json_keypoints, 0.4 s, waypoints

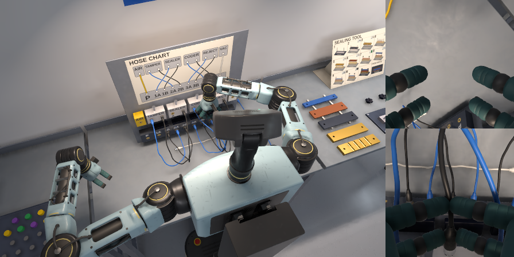R 505 -81 199, 1 0 -100, -7 100 0, 0, tips 19 -7 108, 19 7 108, -19 12 107, -19 -11 107. L 331 462 221, 9 -12 -99, 76 65 -1, 40, tips 19 28 113, 19 -28 113, -19 -28 112, -19 28 112. Base. Camera -204 205 1115, 58 -16 -80, -32 -95 -4
{"right": {"points": [503.8, -81.5, 319.4, 505.3, -91.3, 199.4, 503.9, -71.3, 199.5], "thumb": [18.6, -7.2, 107.9], "index": [18.6, 7.4, 107.8], "middle": [-18.6, 12.3, 107.5], "ring": [-18.6, -11.4, 107.1]}, "left": {"points": [320.1, 475.7, 339.6, 353.9, 481.1, 220.7, 308.0, 442.3, 221.1], "thumb": [18.6, 28.2, 112.8], "index": [18.6, -28.1, 112.7], "middle": [-18.6, -27.9, 112.2], "ring": [-18.6, 28.1, 112.3]}, "base": [0.0, 0.0, 0.000]}

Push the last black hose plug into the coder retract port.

{"right": {"points": [506.7, -81.7, 317.4, 509.7, -91.5, 197.4, 508.3, -71.5, 197.4], "thumb": [18.6, 0.1, 102.3], "index": [18.6, -3.6, 99.1], "middle": [-18.6, 1.2, 99.7], "ring": [-18.6, -1.0, 100.2]}, "left": {"points": [320.0, 475.5, 339.5, 353.6, 481.6, 220.6, 307.5, 442.4, 221.0], "thumb": [18.6, 28.0, 112.0], "index": [18.6, -28.1, 112.1], "middle": [-18.6, -28.2, 112.3], "ring": [-18.6, 28.4, 112.4]}, "base": [0.0, -0.3, 0.000]}
